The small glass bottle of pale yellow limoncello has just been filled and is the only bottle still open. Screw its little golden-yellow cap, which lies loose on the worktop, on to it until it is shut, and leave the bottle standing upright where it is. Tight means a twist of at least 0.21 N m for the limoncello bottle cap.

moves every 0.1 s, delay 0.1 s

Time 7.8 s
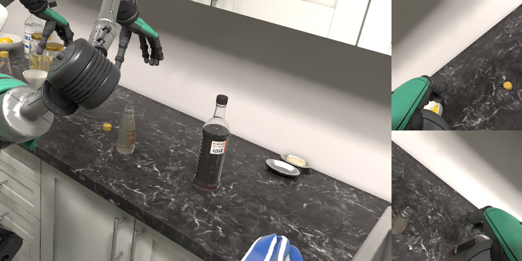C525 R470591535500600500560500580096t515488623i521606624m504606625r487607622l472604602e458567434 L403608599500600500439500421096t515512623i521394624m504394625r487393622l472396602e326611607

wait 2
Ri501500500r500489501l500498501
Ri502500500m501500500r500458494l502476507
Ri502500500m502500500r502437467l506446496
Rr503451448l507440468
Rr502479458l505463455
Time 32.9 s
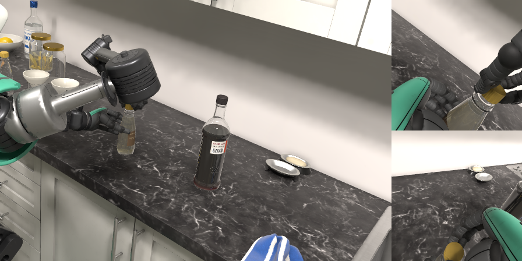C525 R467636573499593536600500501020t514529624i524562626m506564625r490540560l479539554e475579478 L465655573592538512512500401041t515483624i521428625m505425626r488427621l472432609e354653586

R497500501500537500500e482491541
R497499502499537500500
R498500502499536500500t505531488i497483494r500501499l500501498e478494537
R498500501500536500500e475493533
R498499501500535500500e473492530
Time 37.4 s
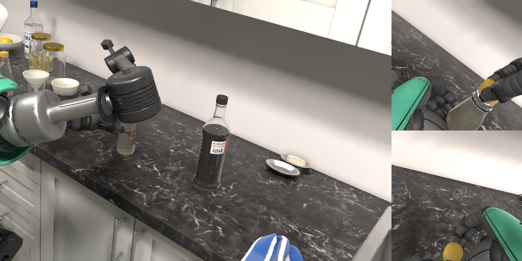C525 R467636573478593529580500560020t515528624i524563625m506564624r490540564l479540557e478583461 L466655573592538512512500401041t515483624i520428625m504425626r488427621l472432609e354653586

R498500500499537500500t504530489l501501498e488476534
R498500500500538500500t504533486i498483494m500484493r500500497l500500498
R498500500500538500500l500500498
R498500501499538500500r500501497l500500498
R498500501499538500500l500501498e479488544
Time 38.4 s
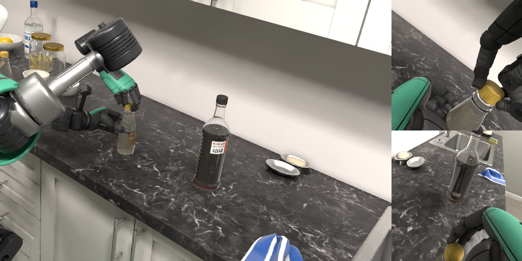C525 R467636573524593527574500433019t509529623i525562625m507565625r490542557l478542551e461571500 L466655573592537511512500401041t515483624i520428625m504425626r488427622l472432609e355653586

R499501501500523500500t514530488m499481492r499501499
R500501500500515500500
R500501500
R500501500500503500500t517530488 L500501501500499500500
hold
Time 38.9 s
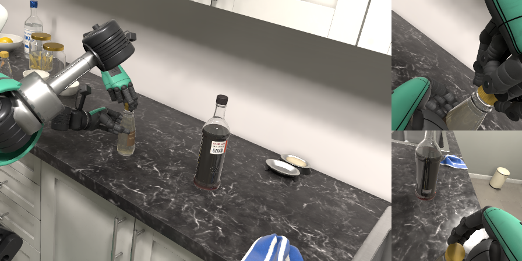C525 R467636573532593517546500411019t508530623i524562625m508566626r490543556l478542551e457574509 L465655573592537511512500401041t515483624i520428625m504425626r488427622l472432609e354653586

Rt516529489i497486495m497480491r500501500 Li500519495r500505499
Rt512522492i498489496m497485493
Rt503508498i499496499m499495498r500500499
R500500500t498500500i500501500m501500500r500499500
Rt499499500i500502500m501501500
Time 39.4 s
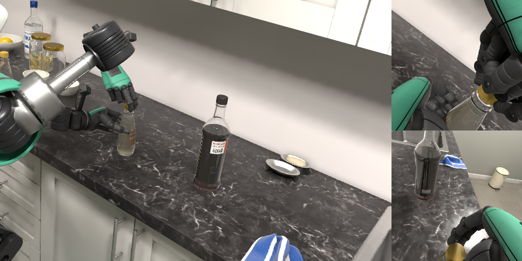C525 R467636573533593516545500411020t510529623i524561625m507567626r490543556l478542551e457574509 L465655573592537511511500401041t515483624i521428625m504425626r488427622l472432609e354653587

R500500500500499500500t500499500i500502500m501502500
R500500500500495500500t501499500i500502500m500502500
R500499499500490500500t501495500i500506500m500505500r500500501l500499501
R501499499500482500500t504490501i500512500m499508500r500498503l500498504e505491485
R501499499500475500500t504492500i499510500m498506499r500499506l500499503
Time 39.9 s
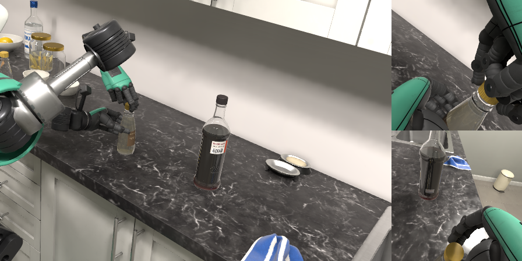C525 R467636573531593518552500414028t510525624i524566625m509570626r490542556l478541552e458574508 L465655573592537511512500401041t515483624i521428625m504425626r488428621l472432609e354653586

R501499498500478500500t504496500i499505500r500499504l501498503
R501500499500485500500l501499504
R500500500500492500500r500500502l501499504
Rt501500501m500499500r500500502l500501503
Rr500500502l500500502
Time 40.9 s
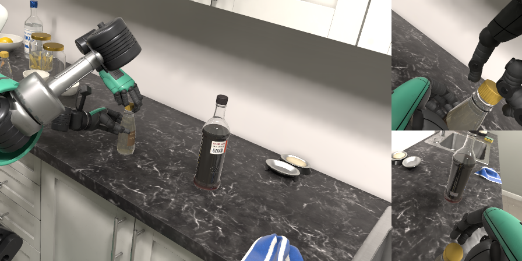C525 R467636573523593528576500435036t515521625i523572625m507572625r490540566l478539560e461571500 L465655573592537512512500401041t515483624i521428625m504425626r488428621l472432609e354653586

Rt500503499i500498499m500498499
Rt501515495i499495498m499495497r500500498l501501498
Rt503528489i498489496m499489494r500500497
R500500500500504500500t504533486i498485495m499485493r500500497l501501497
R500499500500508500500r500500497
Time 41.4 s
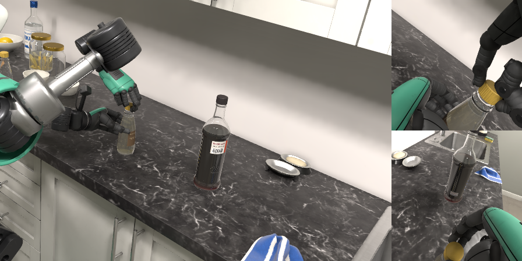C525 R467636573523593527576500436021t515529624i523564625m506565625r490540564l479540558e461571500 L465655573592537512512500401041t515483624i521428625m504426626r488428621l472432609e354653586

R500499500500515500500t504532486i498484494m499483493r500500497l501500498
R499499501500521500500t503529489i498486495m500484494r500500497l500500498
R499499501500523500500t504530488i497486495m500483493r500500497l500500498
R499499501500523500500t507531487i497485495m499481492l500500498
R500500500500522500500r500501497l500501498
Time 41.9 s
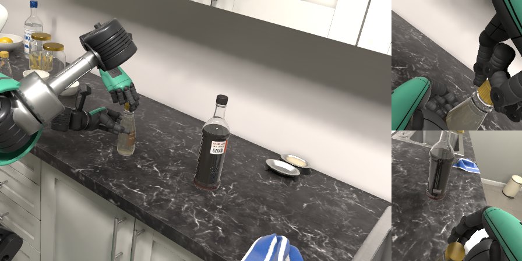C525 R467636573530593520555500416020t511530623i524563625m507567625r490540560l479540555e458573507 L465655573592537511512501401041t515483624i521428625m504426626r488428621l472432609e354653586

R500500500500520500500t512531487i498486495m498480491l500501498
R500500500500514500500
R499500500500509500500
Rt516530488r500501499l500501499
R500500500
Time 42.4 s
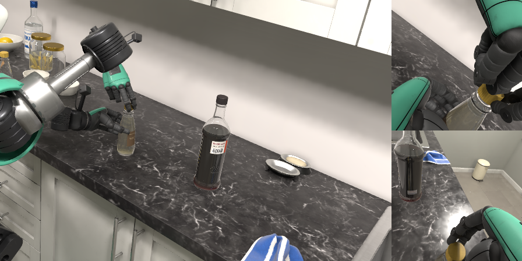C525 R467636573534593510527500404018t507531623i525562625m506567626r490541557l478541552e455577513 L465655573592537511511500401041t515483624i521429625m504426626r488428621l472432609e354653586

hold
Rt518529488m499480490r499501499
hold
R500500500500504500500
R500500500500506500500t518530487i496486494r500501500
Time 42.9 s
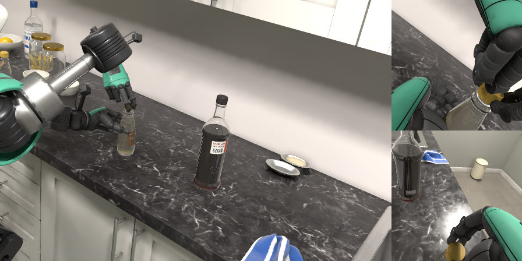C525 R467636573534593510527500404018t509531623i525562625m506567626r490542556l478542551e455577513 L465655573592537511511500401041t515483624i521428625m504425626r488427621l472432609e354653586

hold
Rt519531487i496485494
hold
hold
R500499500500504499500e496498502
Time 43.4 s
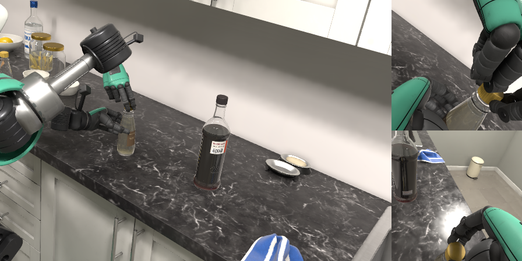C525 R467636573535593508523500403019t511530623i524562625m506566625r490543556l478542551e455578514 L465655573592537511511500401041t515483624i521428625m504425626r488427622l472432609e354653587

R500499500500506499500t517532486m499480491e495499504
R500499500500505500500
hold
R500499500
hold
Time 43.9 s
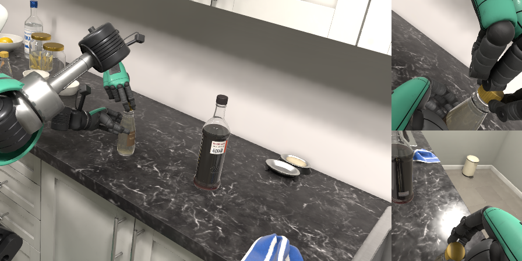C525 R467636573535593506518500402019t513530624i524562625m506566625r490543556l478542551e454578515 L465655573592537510511500401041t515483624i521428625m504425626r488427622l472432609e354653587

Rt517532485i496483493
hold
hold
hold
hold
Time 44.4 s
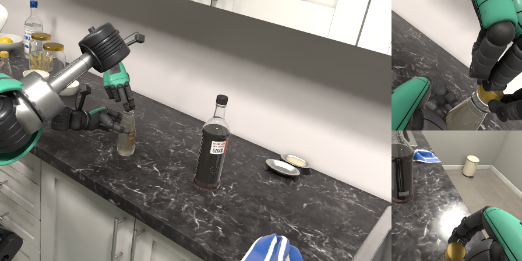C525 R467636573535593506518500402020t513530624i523563625m505566625r490543556l478542551e454578515 L465655573592537510511500401041t515483624i521428625m504425626r488427622l472432609e354653587

R499498500t510517495i499492497m500490496
Rt494499500i501502500m500501500
R499498500t488486504i501509503
R499498500t490485504m500506502
R498494499t491490502i500505501m500504501e496493499
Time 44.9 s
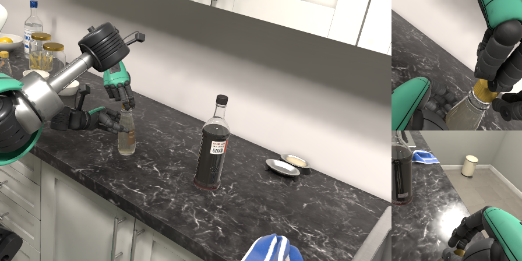C525 R467635573536593506517500401012t522537622i522561624m505564624r490543556l478542551e454577515 L465655574592537512512500401041t516483624i520428625m504425626r488428621l472432609e354653587

R496486495t492494500i500504500m500504500e494486495
R491477485t493490500i501509500m500508500r500498503l501498502e494477485
R486473473t497486500i501513500m501513500r500499503l500499503e496471476
R480476464t501486500i501515500m501514500r500498506l501498505e501472469
R479484461m501508500r500500504l500499504e505479468
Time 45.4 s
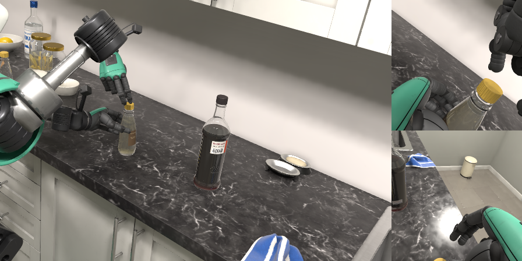C525 R463627567536593506517500402041t512518624i523573625m505576625r490542558l478540553e451568509 L466655574592537512512500401041t516483624i521428625m504425626r488428621l472432609e354653586

R484492469t502497500r500500502l500500502e504487476 Lt500464489i500519495m500516494
R490496481r500500502l500500502
R495498492r500500502
Rr500500502
Rr500500502l501500501
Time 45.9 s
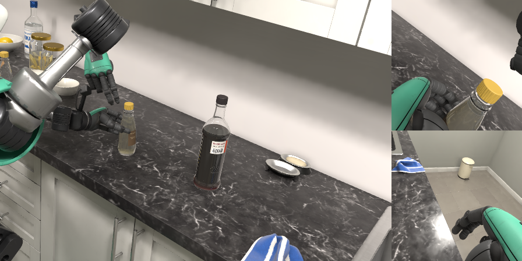C525 R456622553536593507517500402058t515510624i524583625m506583625r490541563l478540558e453561498 L466655574592537512512501401041t516483624i521428625m504426626r488428621l472432609e354653586

Rl501500501
Rr500499501
Rr500499501l500500501
R500500500
hold
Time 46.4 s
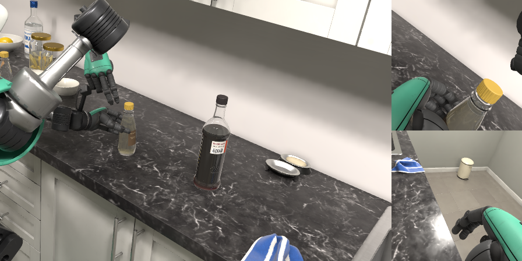C525 R456622553535593506517500401058t515510624i524583625m506583625r490540566l479539559e453561498 L466655574592537512512501401041t516483624i521428625m504426626r488428621l472432609e354653586

hold
R500500500 Lt499481496i500510498m500508497r500502500
L499501500t501500500i500501500m500501500r500501500
Lt500501500i500499500m500499500r500499500l500499500
R500500500 Lt500501500i500498500m500498500r500498500l500498500
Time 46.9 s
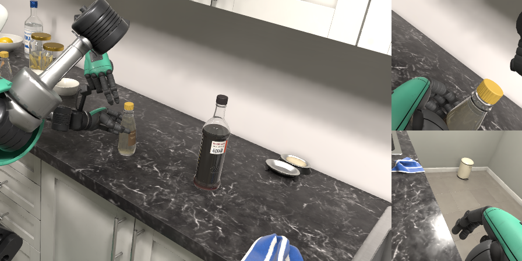C525 R456622553535593506517500401058t515510624i524583625m506583625r490540566l478539560e453561498 L465655574592537512512501401043t516484624i521428626m504425626r488428621l472432609e354653586

Lt499500500i500497500m500498500r500497500l500497500
L498499500t499501500i500497500m500497500r500497500l500496500
L493498499t499506500i500492500m500493500r500492500l500489500
L486498499t499510500i500488500m500488500r500487500l500481500
L474495498t499513500i499485500m500485500r500484500l501484499e483500509
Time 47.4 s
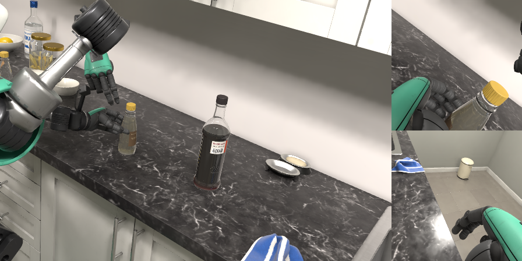C525 R456622553535593506517500401058t515510624i524583625m506583625r490540566l478539560e453561498 L464655573592538512512500401052t516488625i522422626m504420626r488423621l472425609e353653587

L464492496t499514500i499484500m500483500r500484500l501487497e475506508
L460487496t500511500i500488500r500488500l500489495e472511504
L462484497i500493499r500492500
L472486498
L483491498
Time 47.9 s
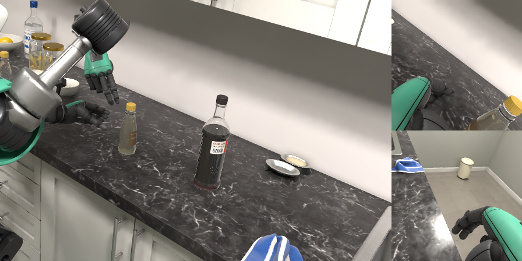C525 R456622553535593506517500401058t515510624i524583625m506583625r490540566l478539560e453561498 L446650572592538511512500401092t515507625i521401626m504400626r488401622l473403606e341656590

L493495498
hold
hold
hold
hold
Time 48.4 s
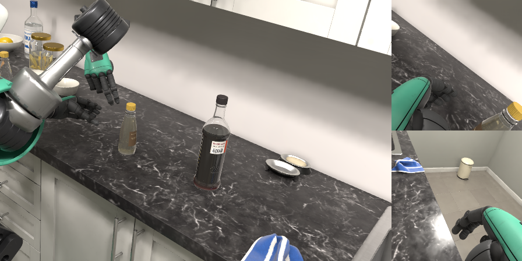C525 R456622553535593506517500401058t515510624i524583625m506583625r490540566l478539560e453561498 L442648571592537512512500401092t515507625i521400625m504399626r488399622l473403606e339656590

hold
hold
hold
hold
hold
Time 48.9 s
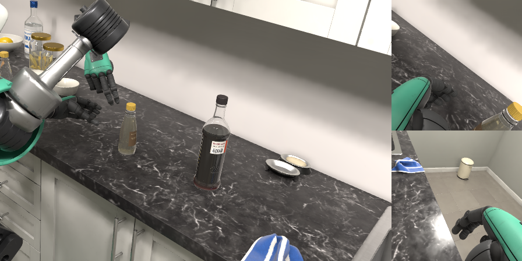C525 R456622553535593506517500401058t515510624i524583625m506583625r490540566l478539560e453561498 L442648571592537512512500401092t515507625i521400625m504399626r488399622l473402606e339656590

hold
hold
hold
hold
hold
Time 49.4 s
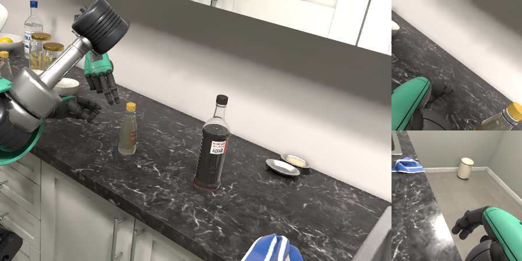C525 R456622553535593506517500401058t515510624i524583625m506583625r490540566l478539560e453561498 L442648571592537512512500401092t515507625i521400625m504399626r488399622l473402606e339656590

done
